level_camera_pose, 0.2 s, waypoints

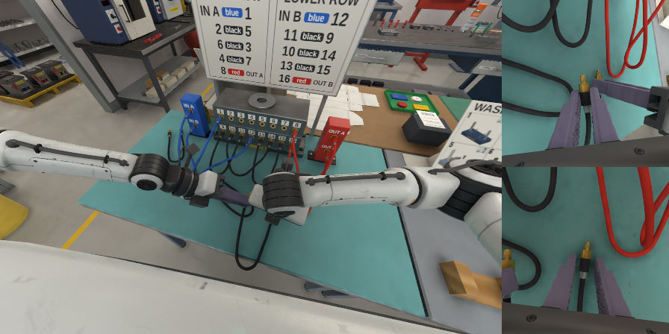R 76 496 210, 9 96 28, 91 3 -41, 27. L -18 454 226, 73 68 8, 67 -71 -21, 15. Base. Head 10 52. Camera 1367, 0 79 62, 100 0 0
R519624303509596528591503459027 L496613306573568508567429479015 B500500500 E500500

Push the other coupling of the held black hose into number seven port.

R519625303509596528591503459027 L496613306573568508567429479000
